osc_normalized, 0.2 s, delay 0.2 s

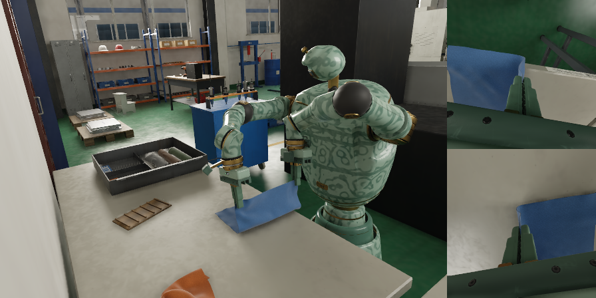R 614 54 99, 1 18 -98, 0 -98 -18, 2. L 362 53 98, 13 18 -98, -3 98 18, 2. Base. Camera 1065 752 570, -48 -82 -32, -85 52 -7

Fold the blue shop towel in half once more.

[0.002, -0.106, -0.022, 0.039, -0.001, -0.001, 1.00, -0.001, -0.103, -0.026, 0.042, 0.001, 0.004, 1.00, 0.000, 0.000, 0.000]
